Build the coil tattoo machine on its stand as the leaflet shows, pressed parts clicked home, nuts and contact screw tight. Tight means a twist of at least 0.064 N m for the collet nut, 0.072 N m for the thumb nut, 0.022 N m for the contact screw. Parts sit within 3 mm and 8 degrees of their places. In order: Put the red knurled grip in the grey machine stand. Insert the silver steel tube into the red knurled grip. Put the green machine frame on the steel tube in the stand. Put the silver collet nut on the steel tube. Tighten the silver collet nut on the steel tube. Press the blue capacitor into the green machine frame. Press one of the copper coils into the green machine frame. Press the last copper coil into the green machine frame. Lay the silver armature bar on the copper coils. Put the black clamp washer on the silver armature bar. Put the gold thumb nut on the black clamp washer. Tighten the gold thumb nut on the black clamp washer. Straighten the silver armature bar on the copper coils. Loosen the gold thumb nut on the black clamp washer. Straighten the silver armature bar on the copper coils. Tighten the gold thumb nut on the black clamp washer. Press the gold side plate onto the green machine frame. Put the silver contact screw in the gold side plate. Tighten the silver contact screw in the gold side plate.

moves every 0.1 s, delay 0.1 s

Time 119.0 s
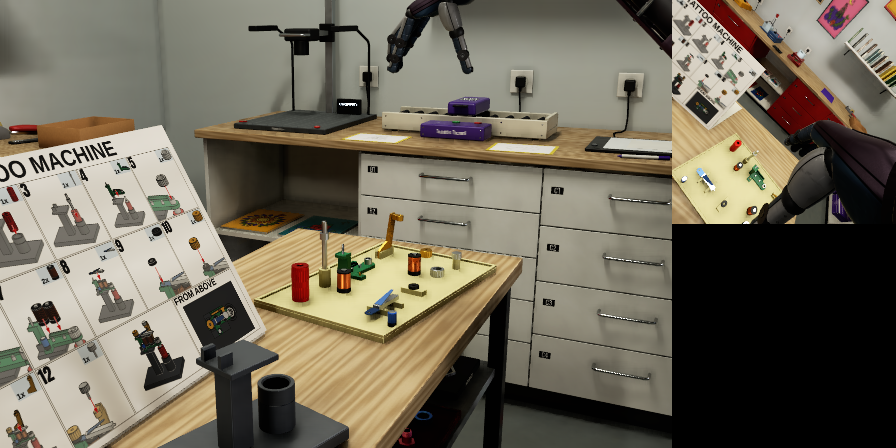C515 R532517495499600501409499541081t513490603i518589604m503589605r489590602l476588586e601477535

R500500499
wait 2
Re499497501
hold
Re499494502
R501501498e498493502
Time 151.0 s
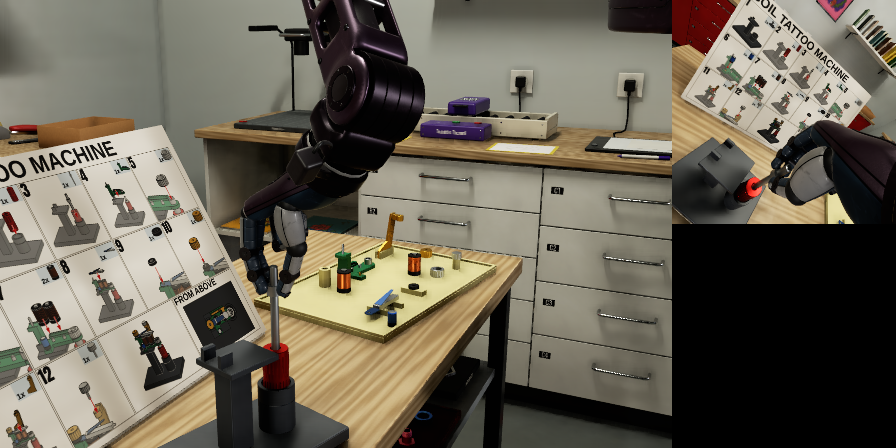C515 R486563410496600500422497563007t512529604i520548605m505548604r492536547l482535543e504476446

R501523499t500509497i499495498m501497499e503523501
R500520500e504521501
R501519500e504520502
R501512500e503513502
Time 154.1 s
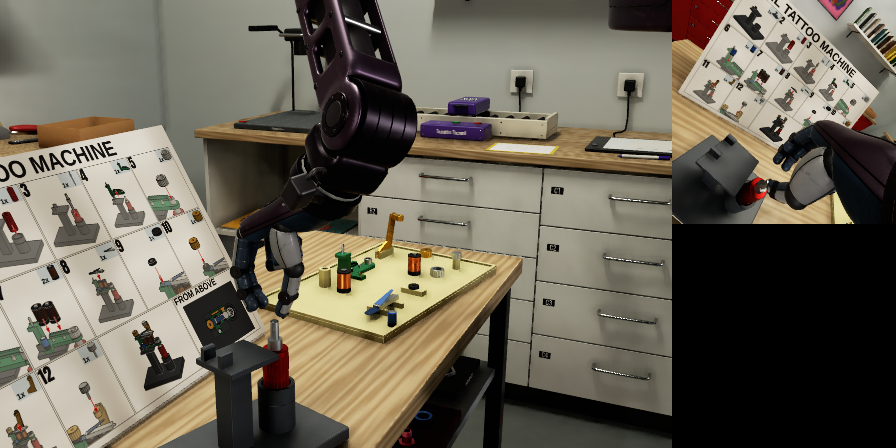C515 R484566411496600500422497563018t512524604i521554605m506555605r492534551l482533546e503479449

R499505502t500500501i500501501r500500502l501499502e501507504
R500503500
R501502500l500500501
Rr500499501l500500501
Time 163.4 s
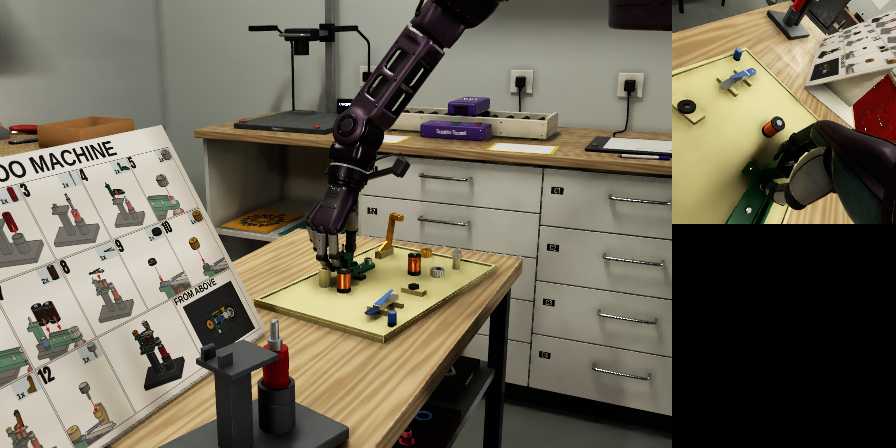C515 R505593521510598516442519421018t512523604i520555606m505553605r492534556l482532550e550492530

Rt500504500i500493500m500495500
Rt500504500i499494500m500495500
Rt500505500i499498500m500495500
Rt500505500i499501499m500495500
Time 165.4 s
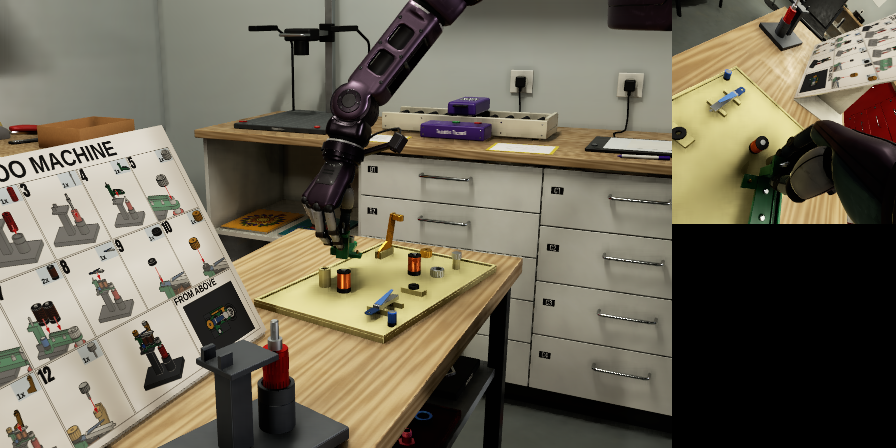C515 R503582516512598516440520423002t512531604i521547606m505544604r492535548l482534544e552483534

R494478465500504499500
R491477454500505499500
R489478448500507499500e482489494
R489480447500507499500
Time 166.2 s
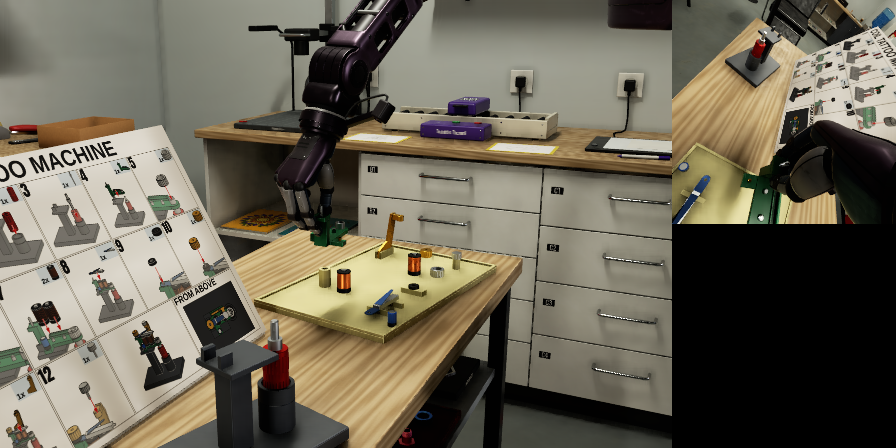C515 R495566478517598513429521433002t512531604i521547606m505543604r491536547l482535543e539478528

R487486446500507499500e470505478
R487487446500507499500e468504474
R486487446499507499500e468505471
R487488446499506499500e470506468
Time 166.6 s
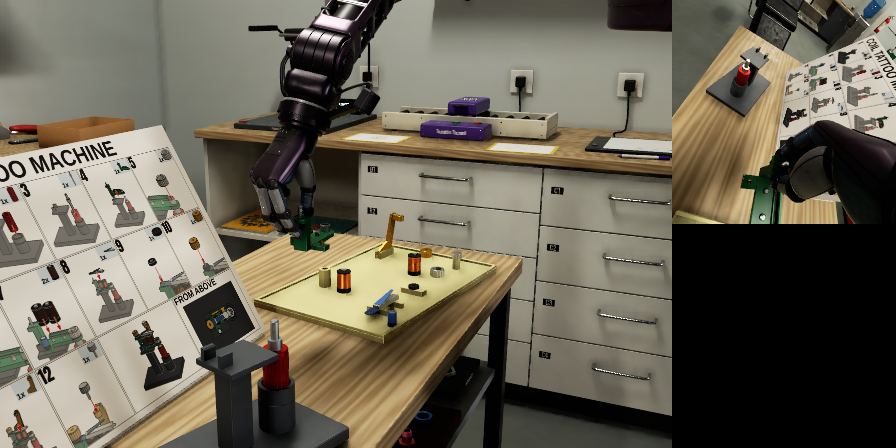C515 R489561457519597511423522440001t512531604i522547606m505543605r491536547l482535543e526480518

R487490447500506500500e471506465
R488493446500506500500t505511496i496488495e472507461
R489495445500507499500e474508459
R488495445499507499500e476507457
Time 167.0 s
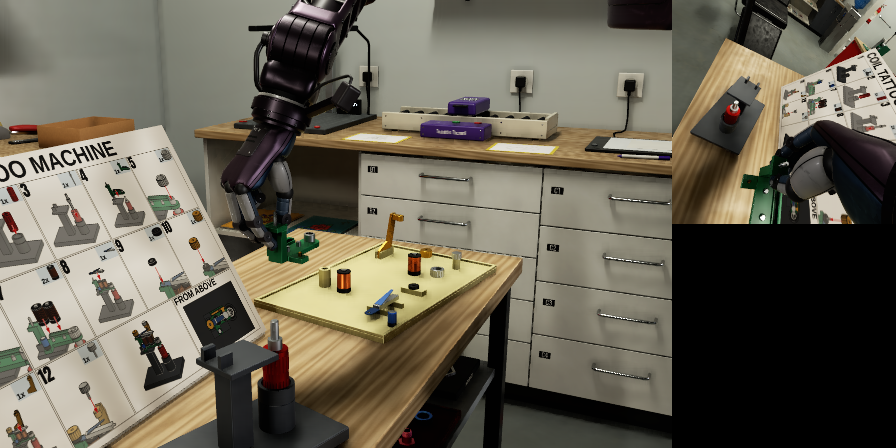C515 R483558435521597509418523447002t512531604i521547606m505543605r491536547l482535543e514483502

R488495445499506500500e479506454
R488496444500506500500e482506451
R489498444500506500500e485507449
R488501446499506500500e489508449
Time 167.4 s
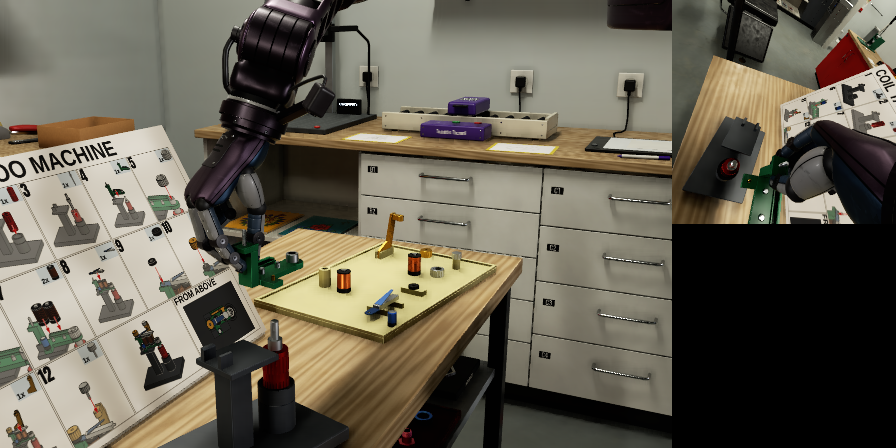C515 R478557413523597506414524455002t513531604i521547606m505543605r491536547l482535543e506486482

R490504456499505500500
R494508469500504500500
R499509483
R500505494
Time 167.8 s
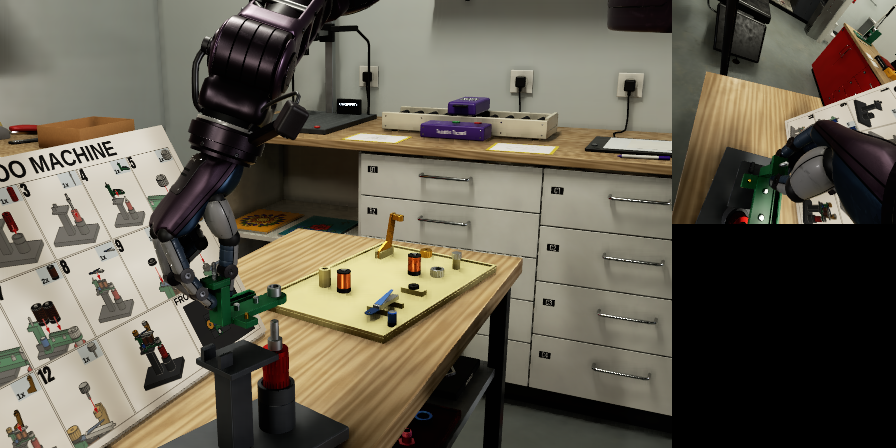C515 R474560399524597505412524460002t513531604i521547606m505543605r491536547l482535543e505489468

hold
R501499500t506511496i497489496m500501500
hold
hold
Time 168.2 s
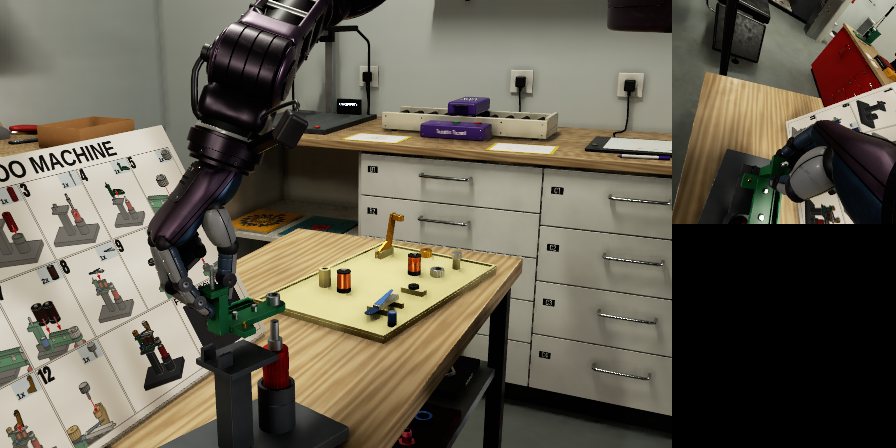C515 R474560399524597505412524460002t513531604i521548606m505544605r491536547l482535543e505490468

Rm500497498
R502499500
hold
hold
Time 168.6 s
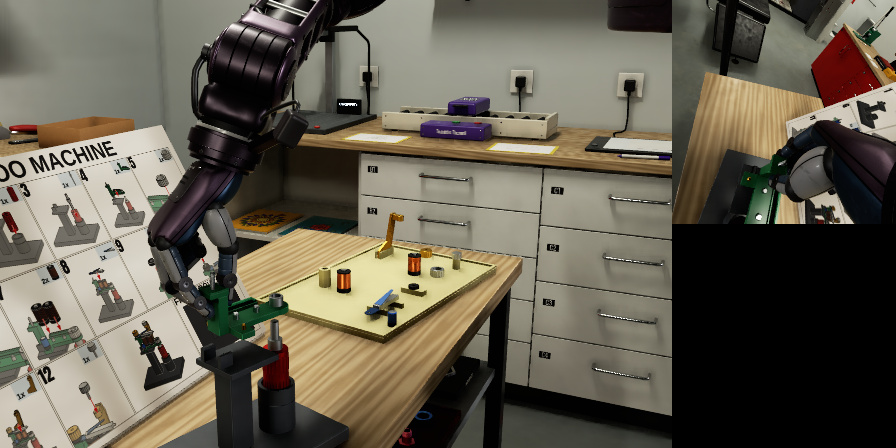C515 R474560399524597505412523459001t514531604i521548606m505541603r491536547l482535543e505490468

hold
R501503501498496499500m500501500
R500507502496493498500
Rt504511497m499500500
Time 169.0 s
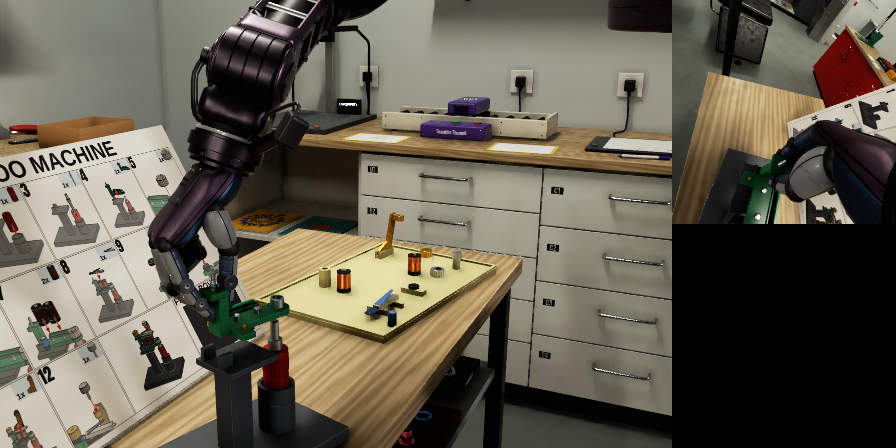C515 R474562399525597503414524455001t514531604i521548606m505542603r491536547l482535543e505491469

R500501501
R501501499
R502502499
R502503498
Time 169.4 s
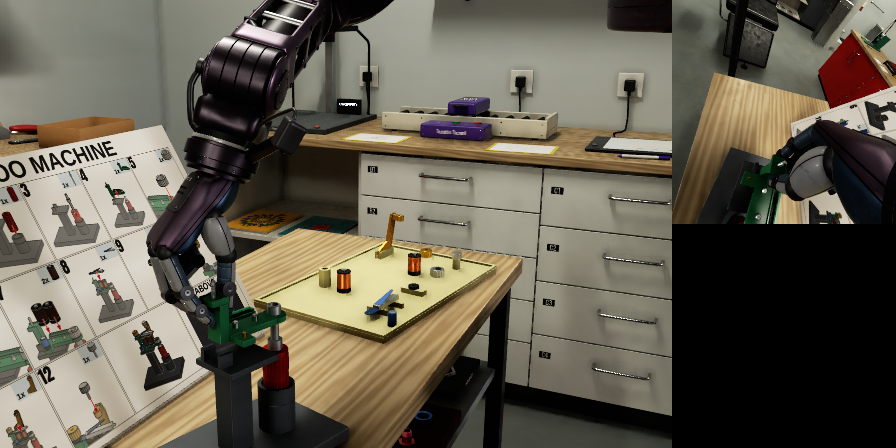C515 R474563399525597503415523453001t514531605i521548606m504541603r491536547l482535543e505492469

R501503499
R501502499
hold
hold
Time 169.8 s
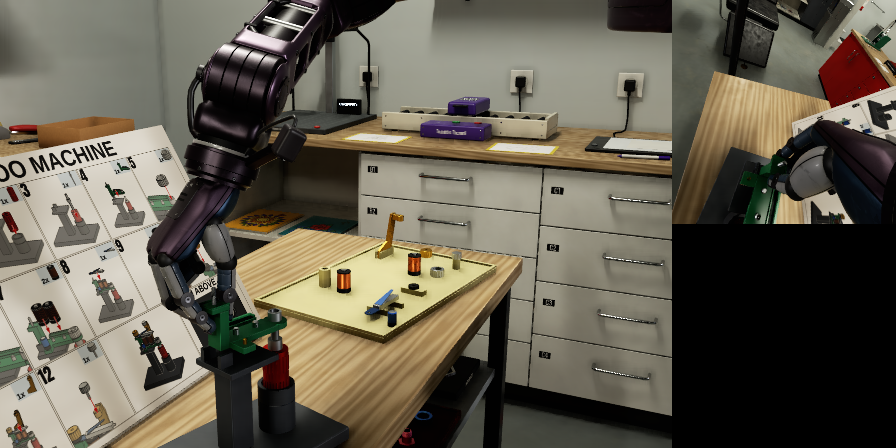C515 R474564399525597503415523453001t514531605i521548606m504541603r491536547l482535543e506492469

hold
R502499499500499500500
R502500499500498500500
R501502499
R501504500
R502505500
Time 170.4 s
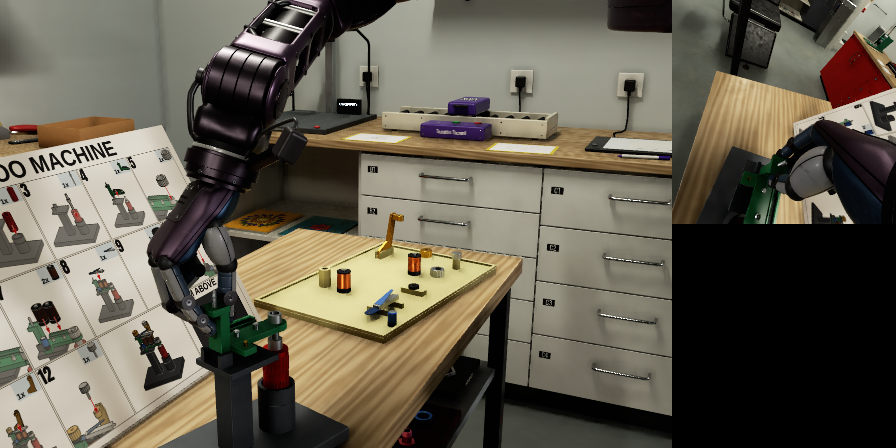C515 R474565399525597503416523452001t514531605i521548606m504541603r491536547l482535543e506493469

R502505500
R501504499
R501503499
hold
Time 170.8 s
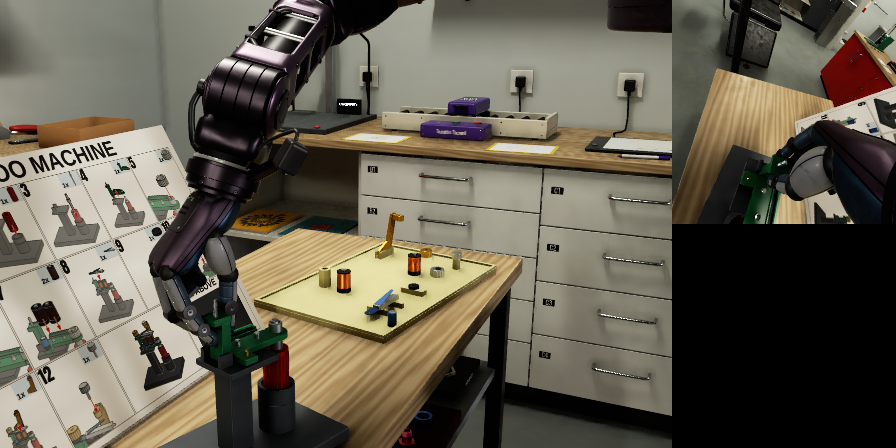C515 R474568399525597503416523452001t514531605i521548606m504541603r491536547l482535543e506494468

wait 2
R501500499t502505498i498494498
Rt500499500i500499500
Rt500498500i500502500m500502500
Rt500496500i500504500m500505500
Rt500495500i500507499m500508501r500500501l500500501
Ri499506499m500508502r500497503l501498502
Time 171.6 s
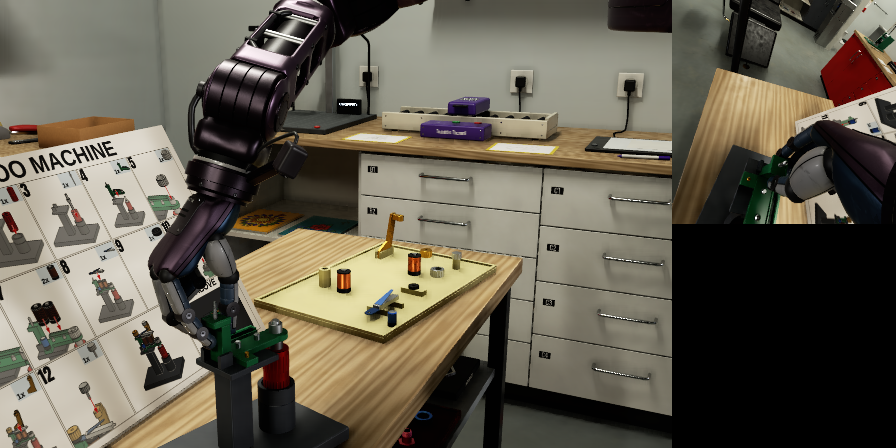C515 R474568399525597503416523452007t513527605i521550606m504544603r491536547l482535543e506494468

Rt499499500i499503500m501507502r500499504l500499504
Rr500498504l500499503
Ri500499500r500500505
Rl500500503
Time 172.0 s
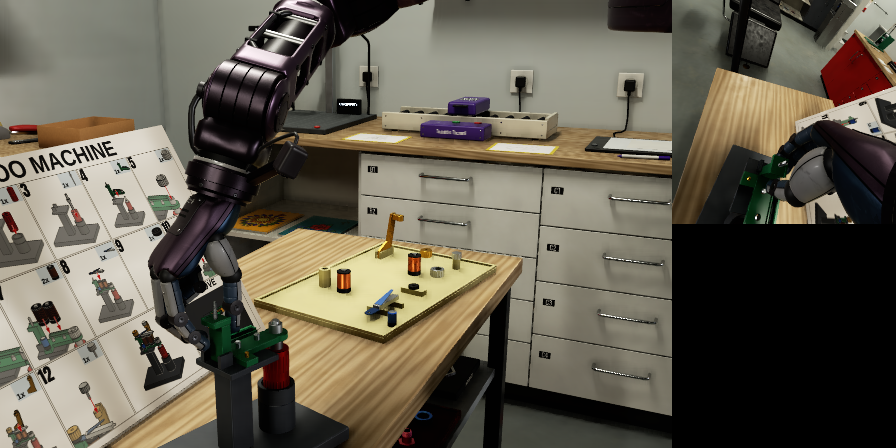C515 R474568399525597503416523452016t513525605i520555606m505552605r492534551l482533546e506494468

Rr500500503
Rm500501500r500500502
Rl500500502
R501498499t500494500i500505500m500506500
R500493499t500493500i500507500m500507500
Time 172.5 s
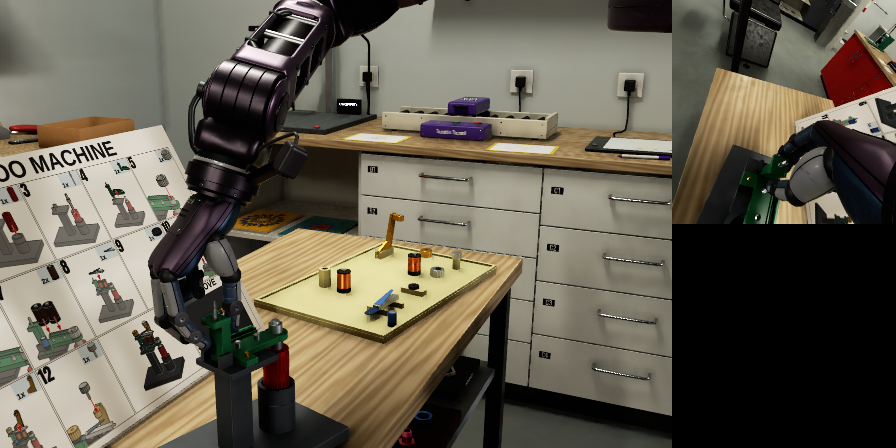C515 R474568399525597503416523452016t513525605i520554605m505553605r492534555l482533550e506494468

R498487499
R497483498
R497482498t500496500i500503500m500504500
R498482499e496487502
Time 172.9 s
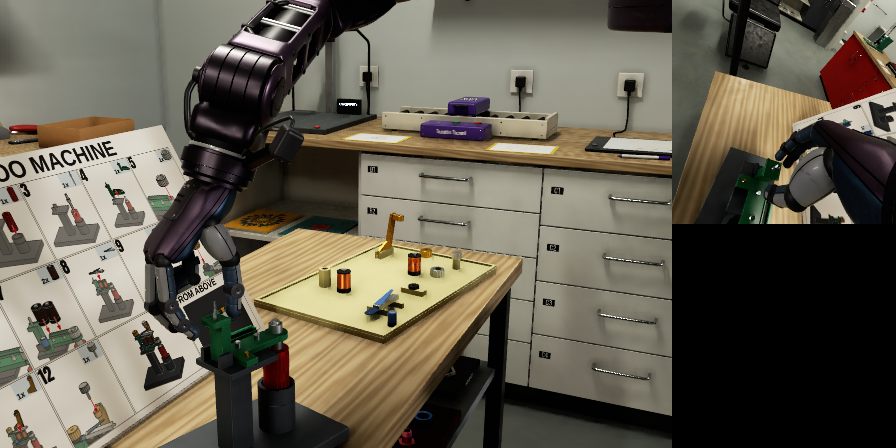C515 R473563399525597503416523452029t512519605i520561605m505560605r492534555l482533550e505491469

R499482501i500502500
R503485506500499500500
R508490513500497500500
R516495525500492501500
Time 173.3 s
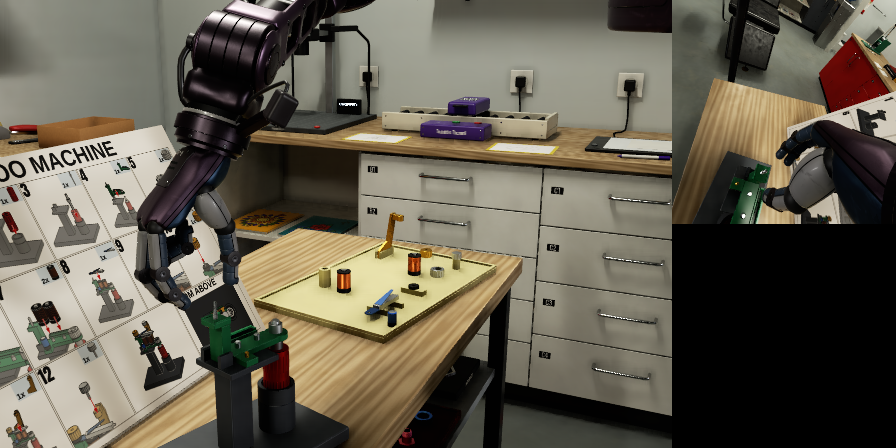C515 R473556401525597503416523451035t512516605i520563605m505563605r492534555l482533550e504487473

R523500536500488502500
R526503544499485503500
R528506548499484503500e516495551
R528508549499483502500e519493549
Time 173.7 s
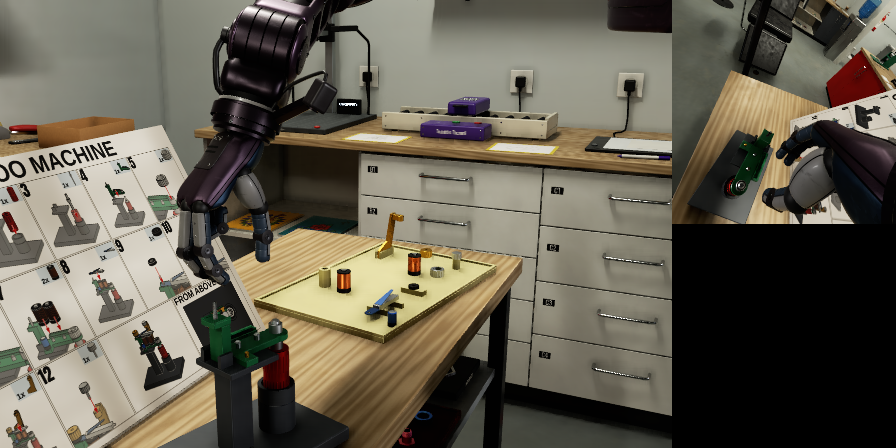C515 R481557416521598506425520437035t512516605i520563605m505563605r492534555l482533550e509486492

R528510549499483502500e523494547
R529510549499483502500e526494546
R530511549499483502500e529493543
R531511549499483502500e531492540
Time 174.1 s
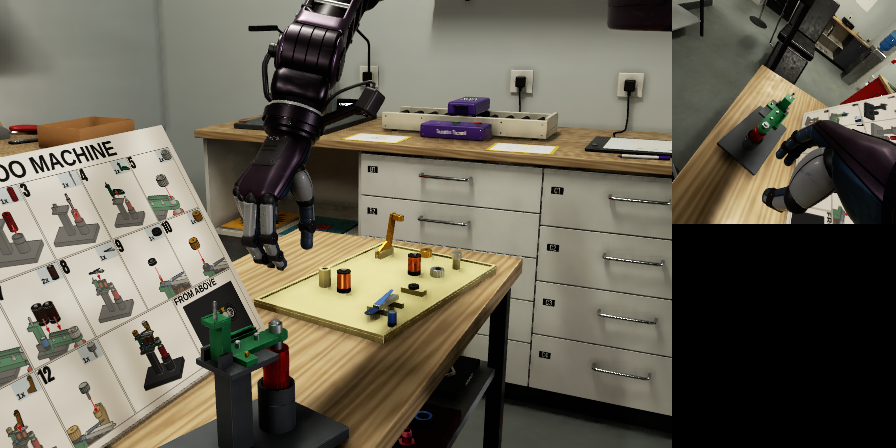C515 R493561436515598509441516421035t512516605i520563605m505563605r492534555l482533550e520483510

R530512548498484502500e531490536
R531513548498484502500
R530513549498484502500e533491530
R529513550499483502500e537496528
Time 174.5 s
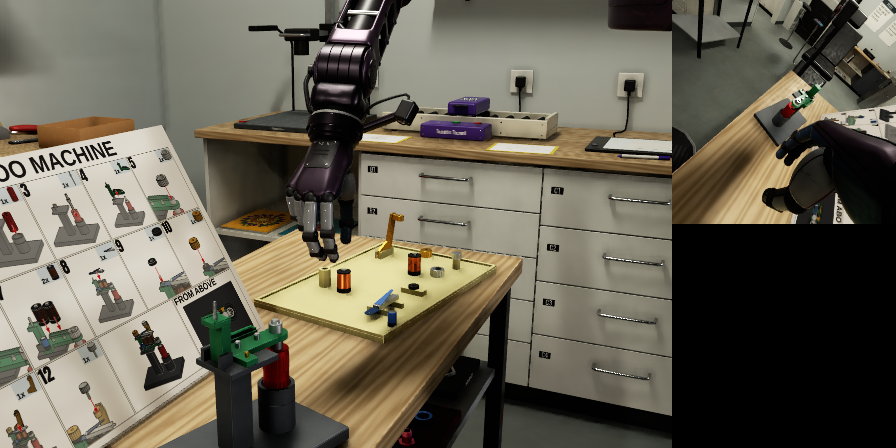C515 R505566457509599509460512409035t512516605i520563605m505563605r492534555l482533550e533479524

R527512549498483502500e539500525
R528512549498483501500
R530512548498483501500
R531512547498483502500
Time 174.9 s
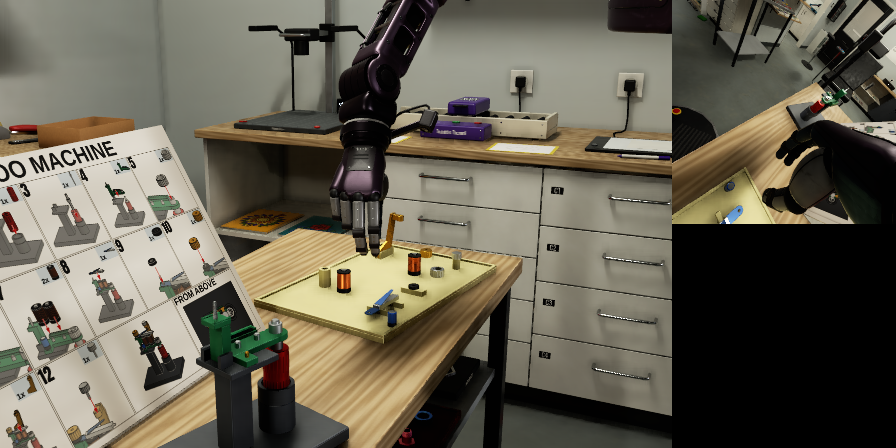C515 R517571477505600508482508402035t512516605i520563605m505563605r492534555l482533550e549479533

R531512547497483502500
R528514546497483501500
R525517545498483501500
R524518545498483501500
